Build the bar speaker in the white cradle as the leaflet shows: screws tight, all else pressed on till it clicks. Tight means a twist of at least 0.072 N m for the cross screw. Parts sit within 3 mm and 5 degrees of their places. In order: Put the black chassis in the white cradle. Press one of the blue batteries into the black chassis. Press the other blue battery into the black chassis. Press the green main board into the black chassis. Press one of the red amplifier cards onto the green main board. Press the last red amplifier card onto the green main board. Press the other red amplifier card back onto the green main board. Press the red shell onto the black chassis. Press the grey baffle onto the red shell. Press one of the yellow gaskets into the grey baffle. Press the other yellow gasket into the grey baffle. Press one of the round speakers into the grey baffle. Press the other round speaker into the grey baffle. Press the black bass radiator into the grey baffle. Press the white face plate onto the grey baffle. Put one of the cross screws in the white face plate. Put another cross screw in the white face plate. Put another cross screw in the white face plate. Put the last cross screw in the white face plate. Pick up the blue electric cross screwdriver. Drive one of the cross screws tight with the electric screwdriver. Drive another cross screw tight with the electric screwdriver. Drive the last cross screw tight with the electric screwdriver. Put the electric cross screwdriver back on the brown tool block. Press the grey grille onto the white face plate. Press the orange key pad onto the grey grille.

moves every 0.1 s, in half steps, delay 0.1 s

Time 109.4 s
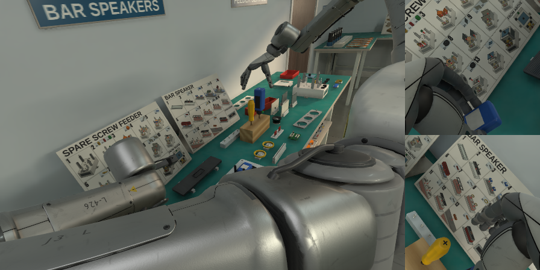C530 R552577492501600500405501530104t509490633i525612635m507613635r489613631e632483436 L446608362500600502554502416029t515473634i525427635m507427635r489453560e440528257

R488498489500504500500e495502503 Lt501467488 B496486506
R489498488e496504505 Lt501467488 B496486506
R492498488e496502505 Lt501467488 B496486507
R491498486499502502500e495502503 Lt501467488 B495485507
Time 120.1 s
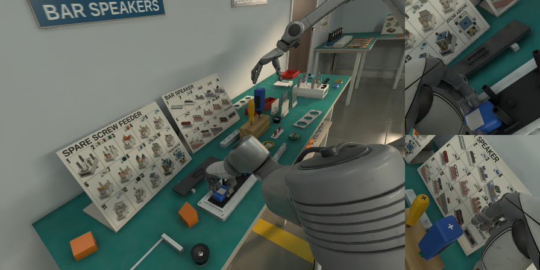C530 R568577512500600501401500515104t509490633i525612635m507613635r489613631e669485502 L499630387498600501578502437029t515473634i525428635m508427635r489453560e530544289

Lt495467488
Lt495467488
Lt495467488
Lt495467488
Lt495467488i499515495
Lt495467488
Lt496467488
L503512500t496467488
Lt496467489
L504514498t496467489
Lt496466489m498515495
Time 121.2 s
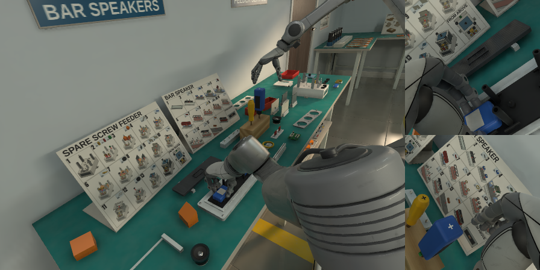C530 R568577512500600501401500515104t509490633i525612635m507613635r489613631e669485502 L499631387498600502578503438030t515474634i526429635m507428635r489453560e529544289

Lt496467489
Lt496466489
Lt496466488
L504512498t496466488
L504510498t496466488
L504508498t496466489
L503506500t496466489
L503502500t496466488
L504500498t496466488
L504498498t496466488
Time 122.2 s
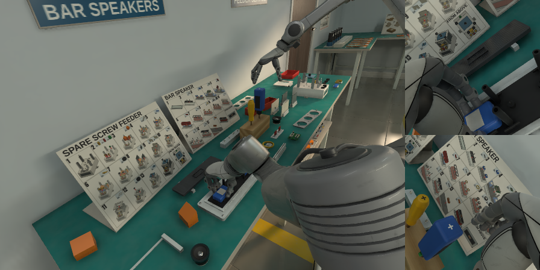C530 R568577512500600501401500515104t509490633i525612635m507613635r489613631e669485502 L499630387499600501578502437030t515474634i526428635m507428635r489453560e530544289

L503496500t496466488
L503494500t496466488
Lt496466488
Lt496466488
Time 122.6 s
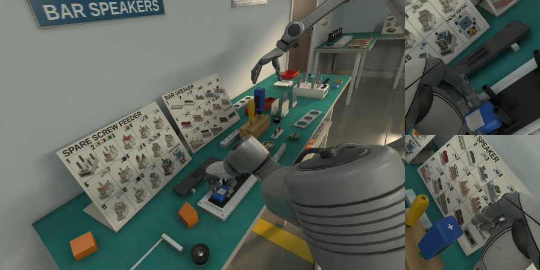C530 R568577512500600501401500515104t509490633i525612635m507613635r489613631e669485502 L499630387499600501578502437030t515474634i526428635m507428635r489453560e530544289

Lt496466488
Lt496466488
Lt496466488
Lt496466488
L503498500t496466488
L503500500t496466488
L503502500t496466488
L503502500t496466488
L503502500t496466488m500515494
